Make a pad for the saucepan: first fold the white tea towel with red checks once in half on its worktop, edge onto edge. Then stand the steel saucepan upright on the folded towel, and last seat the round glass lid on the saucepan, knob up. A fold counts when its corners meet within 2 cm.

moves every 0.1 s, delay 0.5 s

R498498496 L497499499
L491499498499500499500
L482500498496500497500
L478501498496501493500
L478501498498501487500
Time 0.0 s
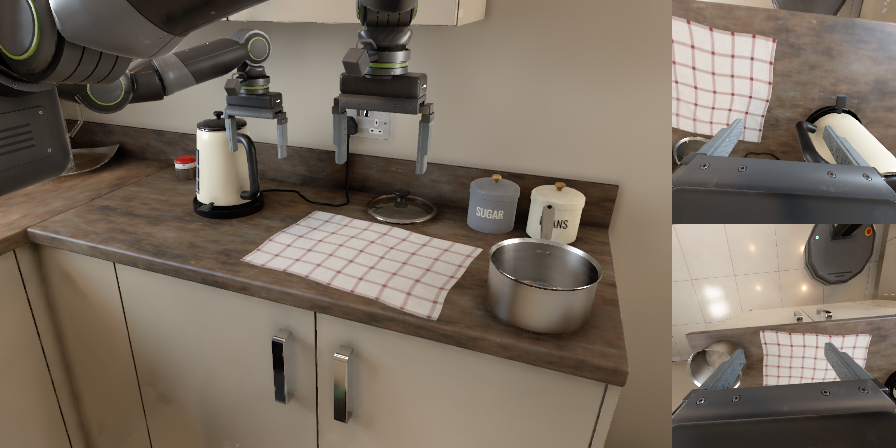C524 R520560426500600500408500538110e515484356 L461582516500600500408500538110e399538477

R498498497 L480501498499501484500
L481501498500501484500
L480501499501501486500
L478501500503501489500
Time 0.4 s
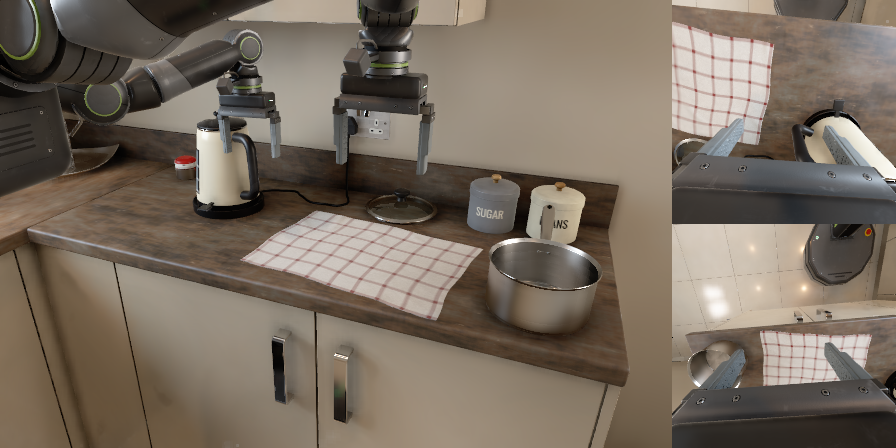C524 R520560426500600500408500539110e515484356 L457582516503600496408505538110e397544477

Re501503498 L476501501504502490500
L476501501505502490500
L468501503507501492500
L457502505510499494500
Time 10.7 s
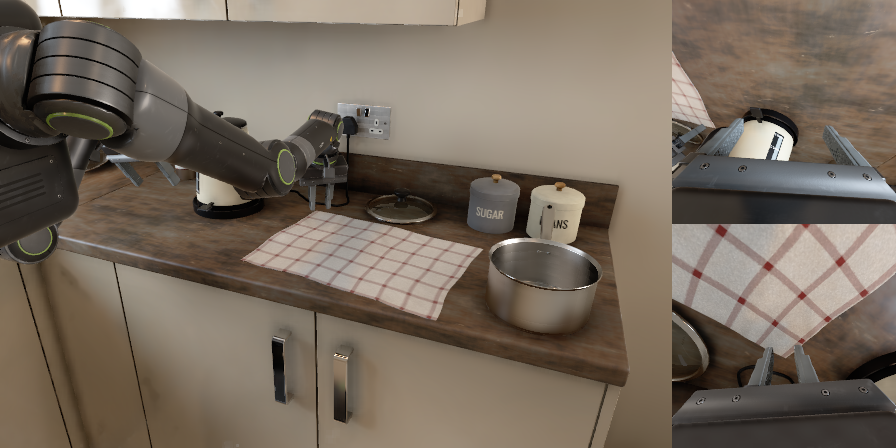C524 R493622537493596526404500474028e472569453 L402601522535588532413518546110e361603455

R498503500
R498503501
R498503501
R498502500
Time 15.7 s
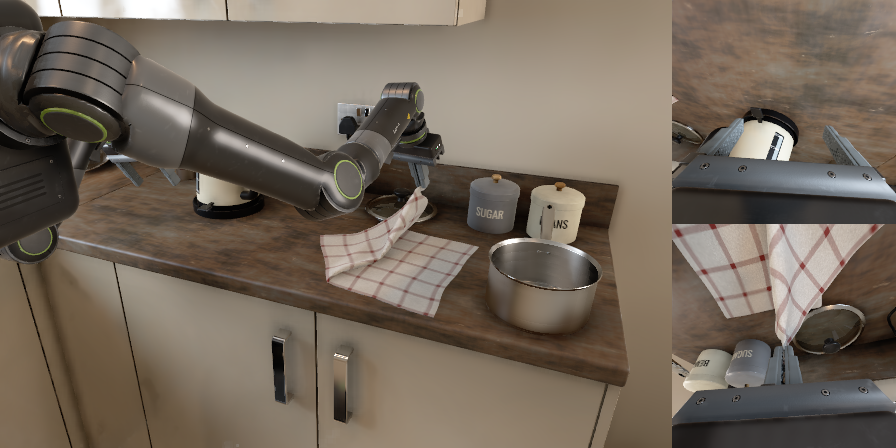C524 R553599510531588535423502563002e499569430 L402601522535588532413518546110e361603455

R514522490
R511523491
R509522493
R506520494
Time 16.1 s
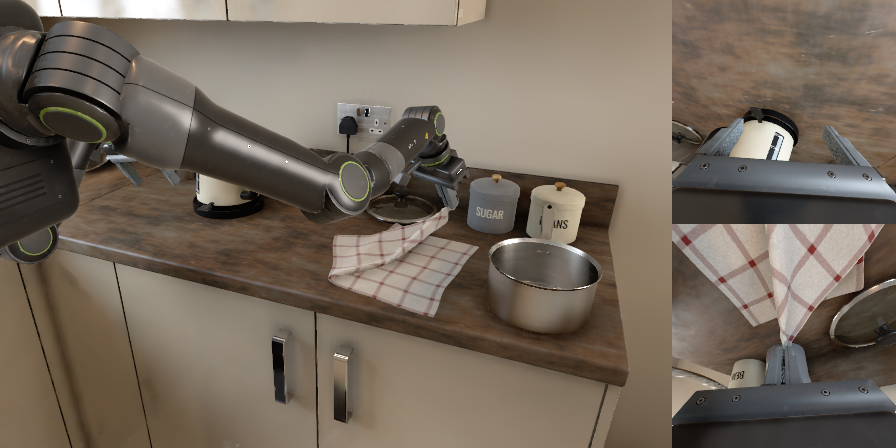C524 R566606503539587531438500578002e502569426 L402601522535588532413518546110e361603456

R504515495
R501506496
hold
R498498498
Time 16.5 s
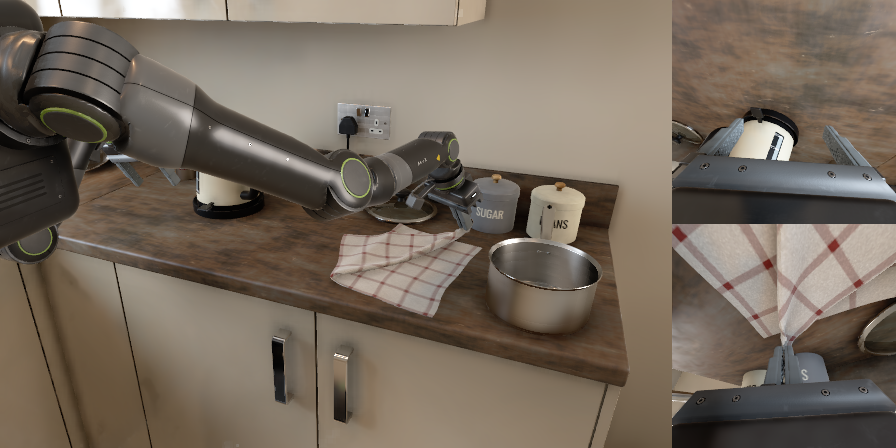C524 R574619499541586530441500581002e502567427 L402601522535588532413518546110e361603456

hold
hold
hold
R497498498
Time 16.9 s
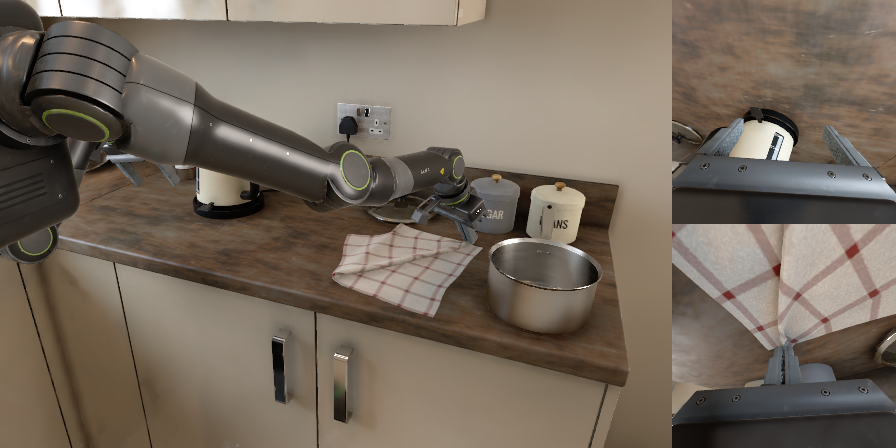C524 R576624498541586530441500581002e502565429 L402601522535588532413518546110e361603456

R497498495
R498499491
R499500491
hold
hold
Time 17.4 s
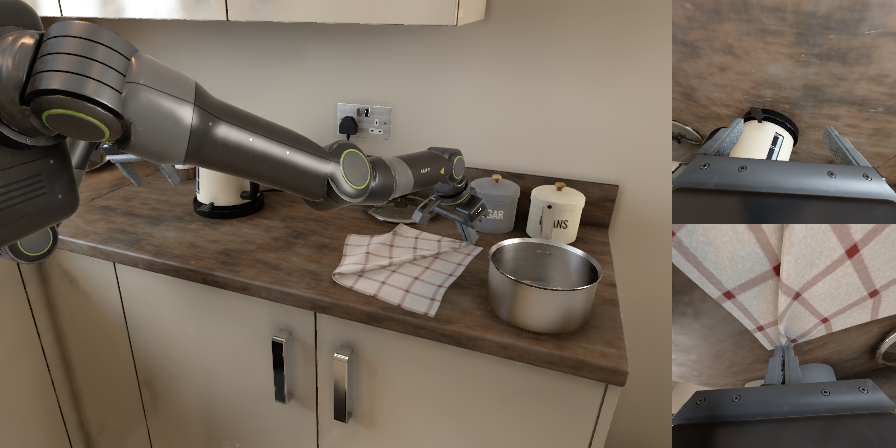C524 R577624498541586530441500581002e502565430 L402601522535588532413518546110e361603456

hold
hold
hold
R497498498
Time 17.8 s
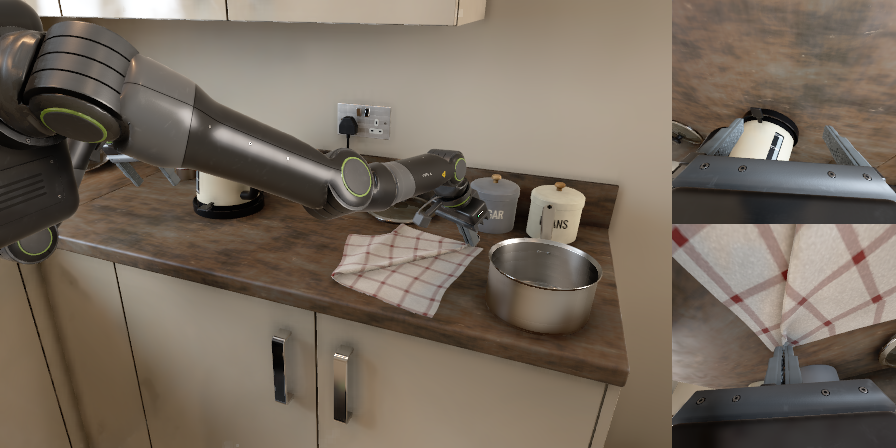C524 R577625495541586530441500581002e503567427 L402601522535588532413518546110e361603456

hold
hold
hold
R498497499500500500526
hold
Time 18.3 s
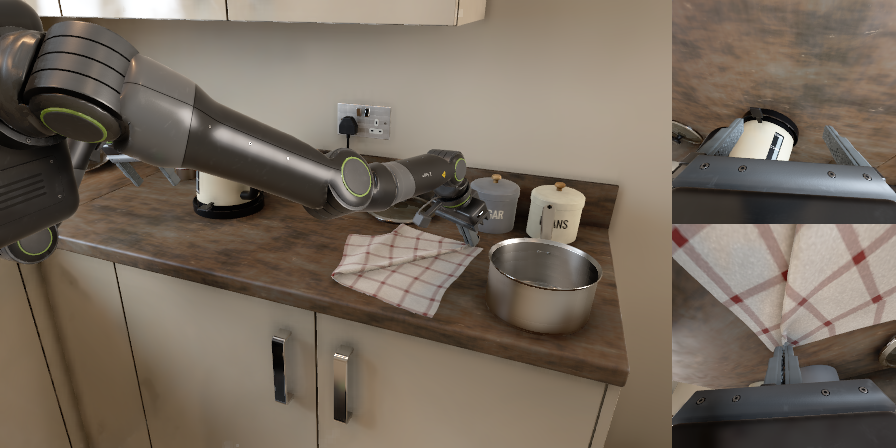C524 R577625495541586530441500581002e503567427 L402601522535588532413518546110e361603456

hold
hold
hold
R497498498
hold
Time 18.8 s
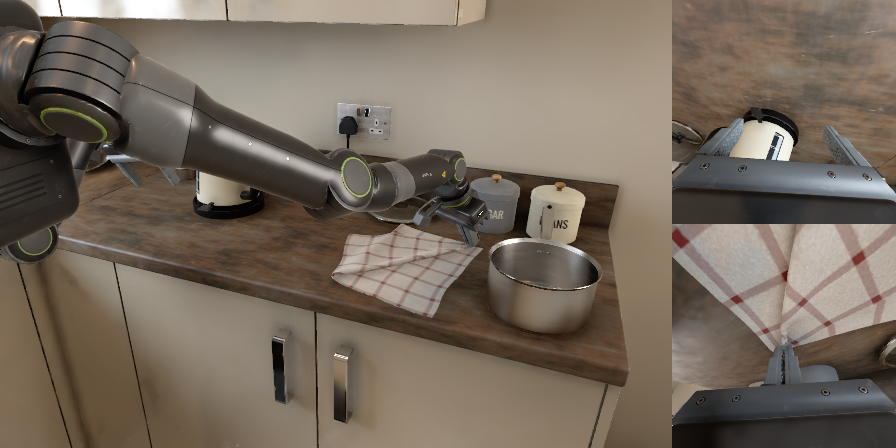C524 R577625495541586530441500581002e503567427 L402601522535588532413518546110e361603456

hold
R497492498
R495483497
R492476496500499500500
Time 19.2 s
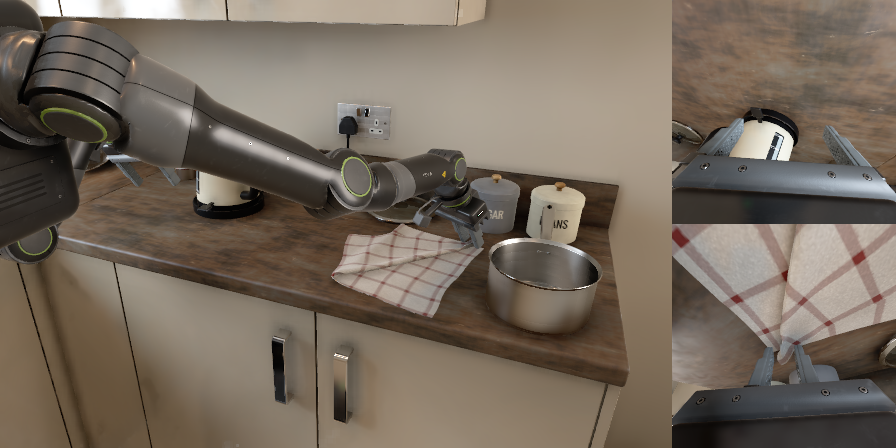C524 R577625495541586530441500581028e503567427 L402601522535588532413518546110e361603456

R488473497499497500500
R483477499496490500500
R479486502492481501500
R476492505490476502500
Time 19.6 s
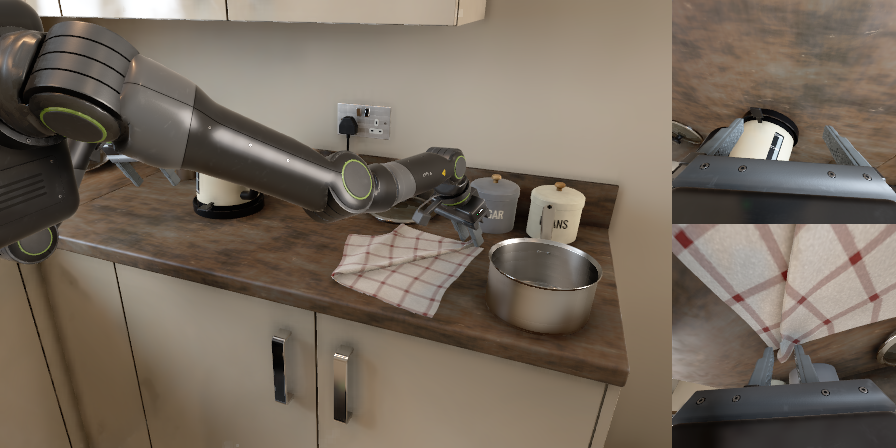C524 R576623495541586530441500581028e503568426 L402601522535588532413518546110e361603456

R474495506490474502500
R473496506490473502500
R473496506489473502500
R472496506489473502500
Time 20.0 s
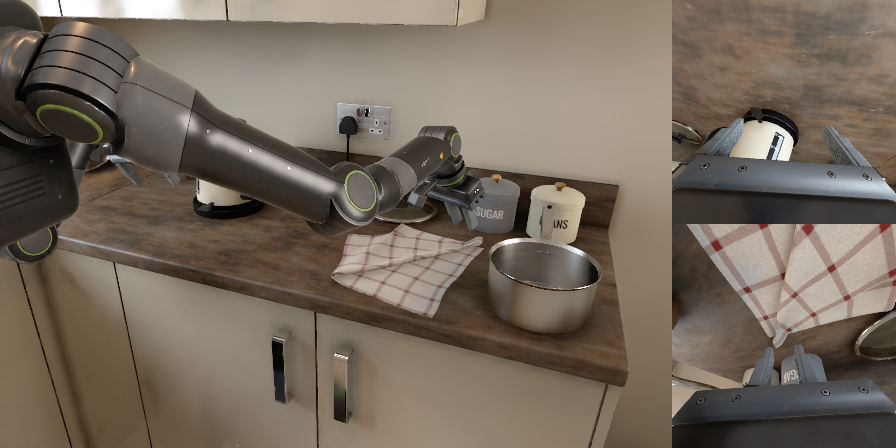C524 R571613494538587531432503573028e504570420 L402601522535588532413518546110e361603456

R472496506490473502500
R472497506490473502500
R472497506489474502500
R473497505489474502500
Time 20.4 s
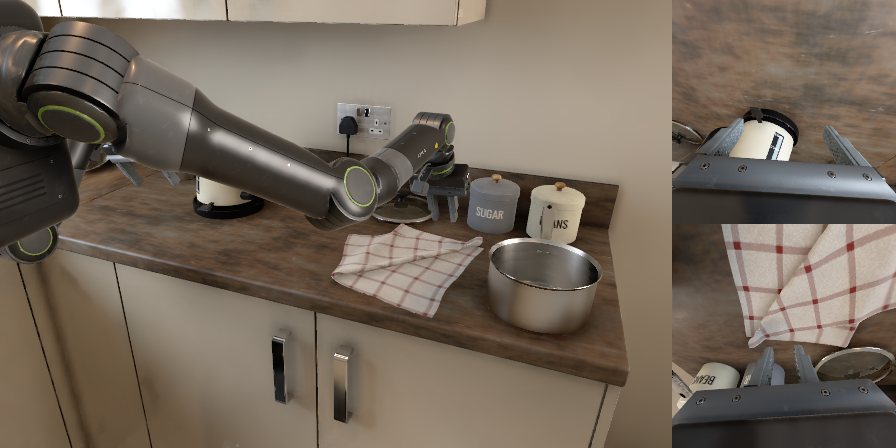C524 R560611497523593528409510539028e504569422 L402601522535588532413518546110e361603456

R473497506489473502500
R475499505490474502500
R476501504490476502500
R476504503492482501500
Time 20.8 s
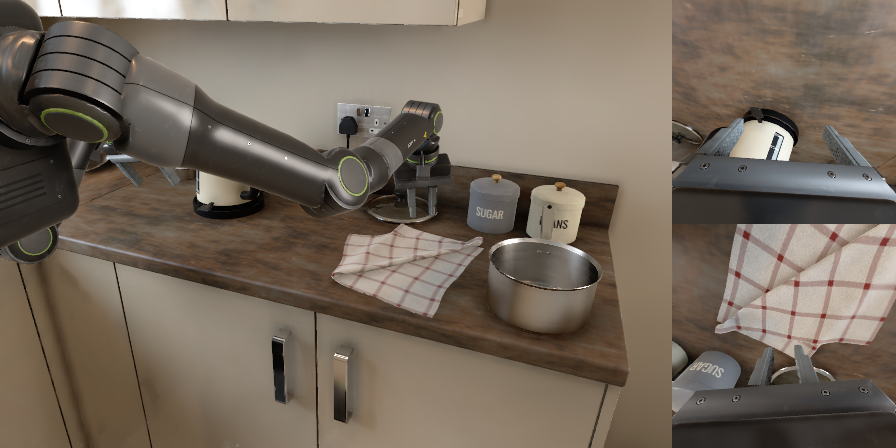C524 R548611500510598520401510497028e501567429 L402601522535588532413518546110e361603456

R474506505496490500500
R473510504499496500500
R473514504
R474516504
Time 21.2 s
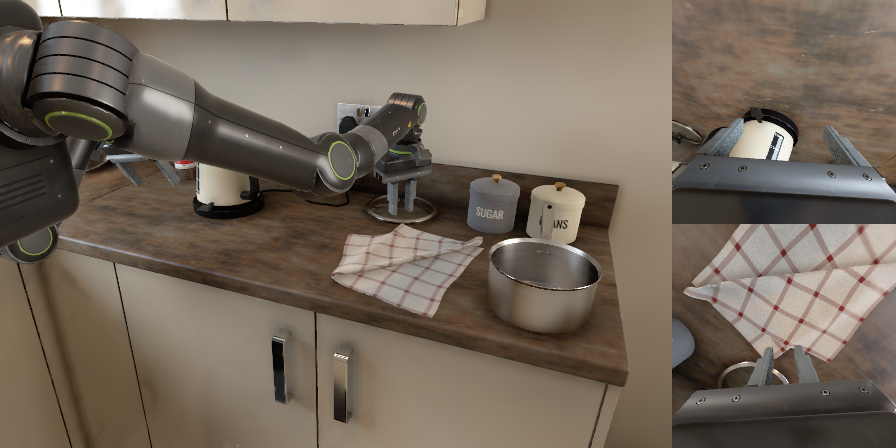C524 R537611503501600506410504457028e497564438 L402601522535588532413518546110e361603456

R474517505
R476516504
R481512502
R488507501
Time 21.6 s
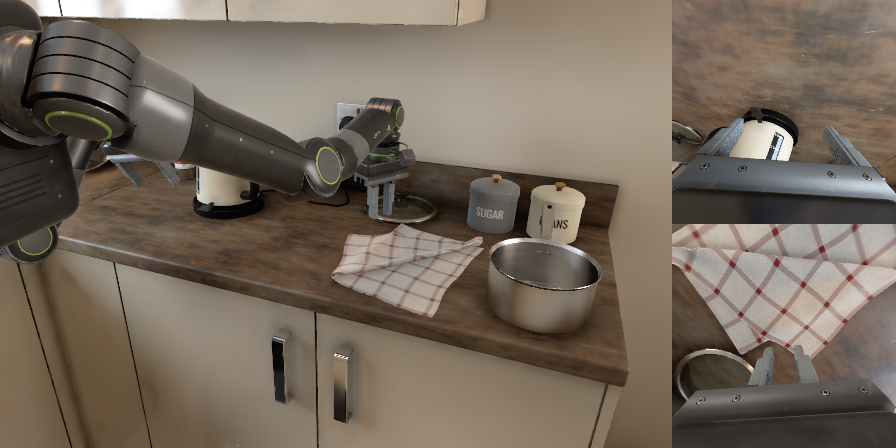C524 R526615506500600500417500444028e491567441 L402601522535588532413518546110e361603455

hold
hold
hold
hold
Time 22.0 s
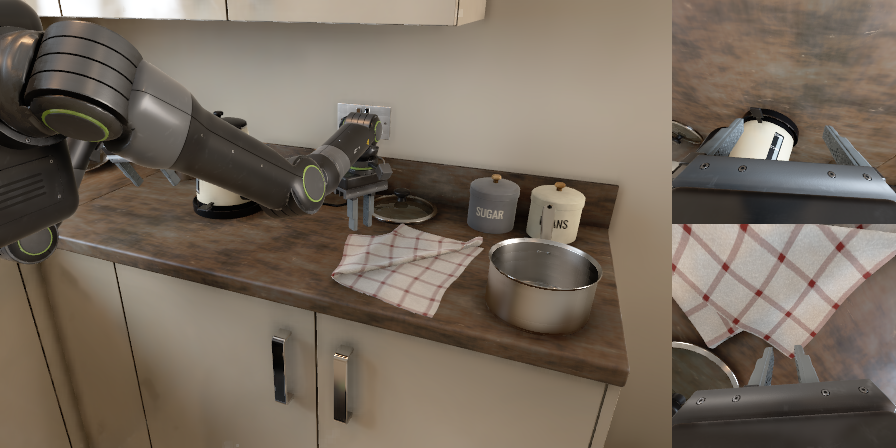C524 R517622508500600500417500444028e485574441 L402601522535588532413518546110e361603455

hold
R499499500
hold
hold
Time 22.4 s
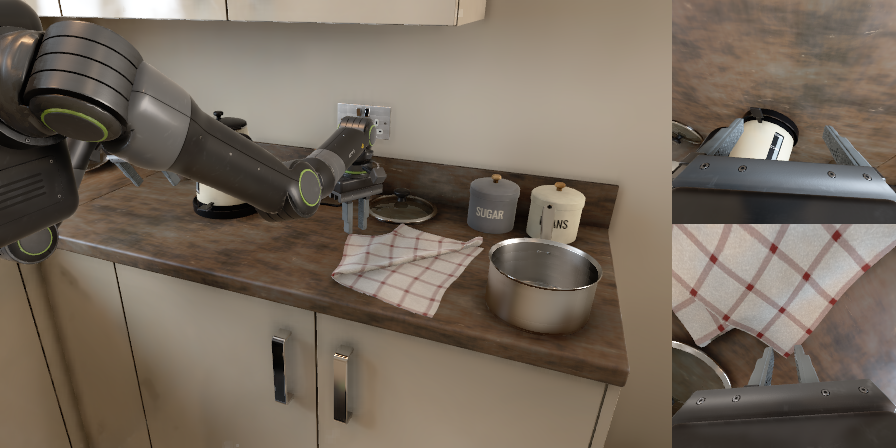C524 R514624508500600500417500444028e483575441 L402601522535588532413518546110e361603455

hold
R498502497500499500500
R498506497
R498507498500499500500
R498505498
R498503499
